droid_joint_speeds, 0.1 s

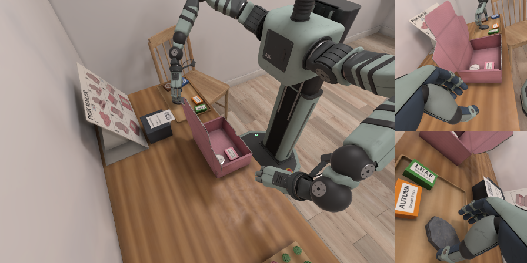R joints 127 46 16 105 3 -17 -89, 484 -238 855, 0 0 -100, 52 85 0, 67, tips 12 -1 104, 18 79 106, 3 79 105, -10 79 102. L joints 147 60 7 83 27 -66 -93, 431 391 972, -33 -27 -91, -63 78 0, 31, tips 13 -18 104, 18 -60 105, 3 -61 105, -10 -62 102. Torso joints 705. Base. Camera 724 565 1528, -24 -60 -76, -90 43 -6

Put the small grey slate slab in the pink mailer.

[-0.32, -0.04, 0.04, -0.13, -0.15, 0.10, -0.07, 0.17, 0.000, 0.000, 0.000, 0.000, 0.000, 0.000, 0.000, 0.000, 0.000, 0.000, 0.000, 0.000, 0.00, 0.00, 0.00, 0.00, 0.00, 0.00, 0.00, 0.62, 0.000, 0.000, 0.000, 0.000, 0.000, 0.000, 0.000, 0.000, 0.000, 0.000, 0.000, 0.000, 0.001, 0.000, 0.000, 0.00]
